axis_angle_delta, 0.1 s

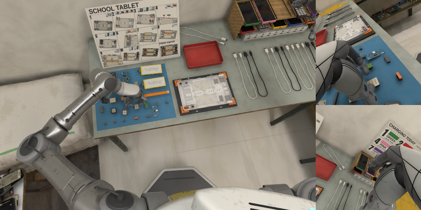R 592 -323 466, 0 0 -100, 100 0 0, 104, tips 9 -10 133, 25 112 135, 7 113 135, -11 113 131. L 524 226 25, -23 -7 -97, -11 99 -5, 11, tips 17 -31 122, 18 -70 123, 7 -47 80, -11 -43 71. Base. Camera 159 132 956, 36 -1 -93, -6 -100 -1

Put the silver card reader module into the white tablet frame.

right position: 0.0 0.0 0.0
left position: -0.2 0.0 -1.0; rotation: -0.14 0.37 0.92 0.4; gripper: 1.0; thumb: 0.0 0.0 -0.1; index: 0.0 0.0 0.0; middle: 0.0 0.0 0.0; ring: 0.0 0.0 0.0
base: 0.0 0.0 0.0
